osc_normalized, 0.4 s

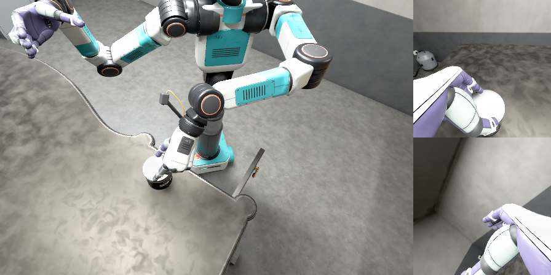R 309 -475 1359, 75 66 7, 64 -75 13, 93, tips 15 -10 122, 21 103 119, 4 105 123, -13 105 119, -28 101 98. L 522 -308 1095, -15 -52 -84, -97 22 4, 29, tips 16 -14 123, 15 -83 123, 7 -32 71, -8 -28 64, -17 -31 56. Camera 796 -270 1630, -53 17 -83, 21 98 7

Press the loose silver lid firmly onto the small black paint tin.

[0.000, 0.000, 0.000, 0.000, 0.000, 0.000, -1.00, 0.000, 0.000, 0.000, 0.000, 0.000, 0.000, 0.000, 0.000, 0.000, 0.000, 0.000, 0.000, 0.000, 0.000, 0.000, 0.003, 0.000, -0.072, 0.000, 0.000, 0.000, 0.70, 0.000, 0.000, 0.000, 0.000, 0.000, 0.000, 0.000, 0.000, 0.000, 0.000, 0.000, 0.000, 0.000, 0.000, 0.000]
